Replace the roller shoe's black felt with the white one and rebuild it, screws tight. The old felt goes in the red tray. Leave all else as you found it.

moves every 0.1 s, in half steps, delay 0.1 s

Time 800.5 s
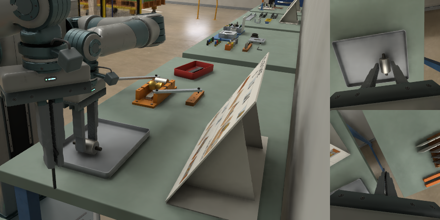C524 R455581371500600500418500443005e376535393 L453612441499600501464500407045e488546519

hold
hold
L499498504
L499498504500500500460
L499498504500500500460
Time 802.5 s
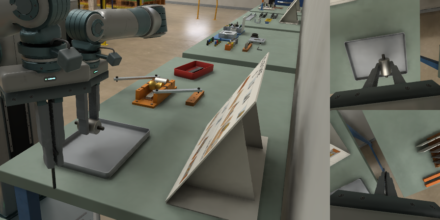C524 R455581371500600500418500443005e376535393 L455599445500600500464500407037e489538523

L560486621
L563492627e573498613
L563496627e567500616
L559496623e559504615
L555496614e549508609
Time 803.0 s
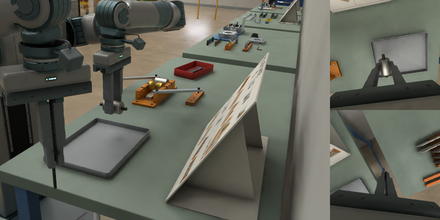C524 R455581371500600500418500443005e376535393 L468596471500600500464500407037e506536547

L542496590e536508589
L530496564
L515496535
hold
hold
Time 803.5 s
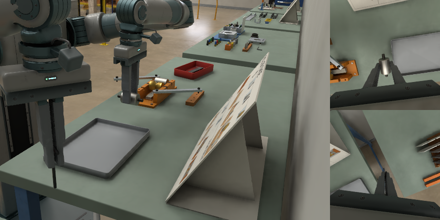C524 R455581371500600500418500443005e375535393 L477596489499600500464500407011e513537565

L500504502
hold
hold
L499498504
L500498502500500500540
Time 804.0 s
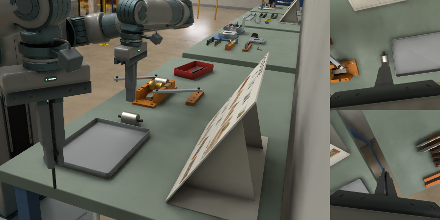C524 R455581371500600500418500443005e376535393 L477596489499600501464500407000e513538565

L500506502500500500540
L498516502500500500540
L497528504498502500523
L497532504
L497534504
